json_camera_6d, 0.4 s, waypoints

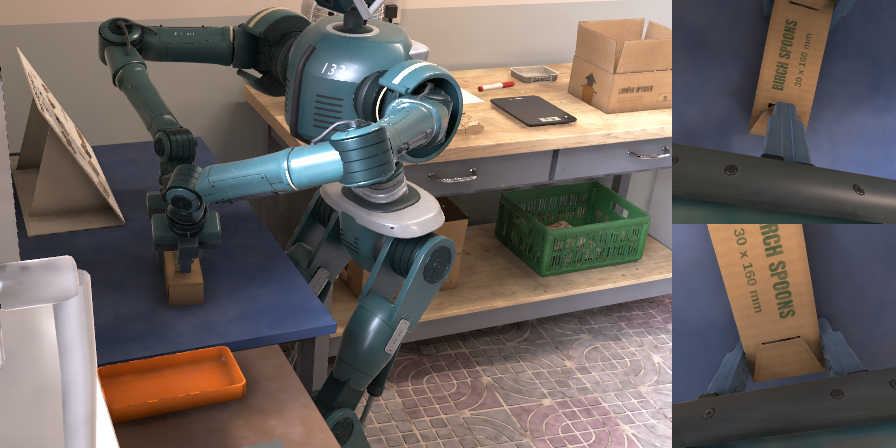R -297 58 1784, 0 98 21, -97 5 -24, 61. L -266 72 1659, -15 62 77, 97 -5 23, 0. Base. Camera 888, 6 -89 -44
{"right": {"position": [-0.297, 0.058, 1.784], "rotation": [0.242, 0.200, -0.950, -0.970, 0.053, -0.236], "gripper": 0.061}, "left": {"position": [-0.266, 0.072, 1.659], "rotation": [-0.181, -0.781, 0.597, 0.972, -0.052, 0.227], "gripper": 0.000}, "base": [0.000, 0.000, 0.000]}

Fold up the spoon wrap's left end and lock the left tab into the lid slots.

{"right": {"position": [-0.297, 0.058, 1.784], "rotation": [0.243, 0.199, -0.949, -0.970, 0.053, -0.237], "gripper": 0.053}, "left": {"position": [-0.266, 0.077, 1.660], "rotation": [-0.181, -0.781, 0.598, 0.973, -0.053, 0.227], "gripper": 0.000}, "base": [0.000, 0.000, 0.000]}
